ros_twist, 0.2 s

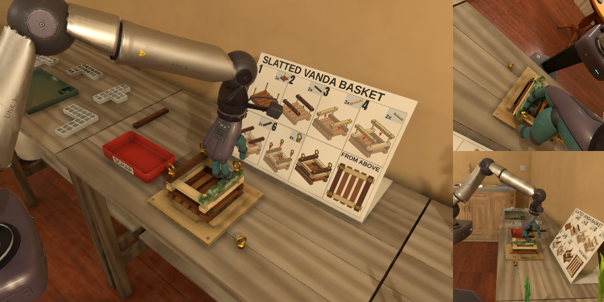R 593 -79 114, 42 16 -89, -87 -20 -45, 35, tips 15 21 124, 24 71 125, 6 72 125, -10 40 66, -22 39 60. Base. Camera 189 -617 672, 46 65 -61, 81 -58 -1

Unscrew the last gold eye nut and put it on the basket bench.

twist: {linear: {x: 0.005, y: -0.005, z: 0.000}, angular: {x: 0.00, y: 0.00, z: 0.00}}
gripper: {position: 0.037}
thumb: {thumb_x: 0.000, thumb_y: 0.000, thumb_z: 0.000}
index: {index_x: -0.004, index_y: 0.006, index_z: -0.004}
middle: {middle_x: 0.000, middle_y: 0.000, middle_z: 0.000}
ring: {ring_x: 0.000, ring_y: 0.000, ring_z: 0.000}
little: {little_x: 0.000, little_y: 0.000, little_z: 0.000}
cmd_vel: {linear: {x: 0.000, y: 0.000}, angular: {z: 0.00}}
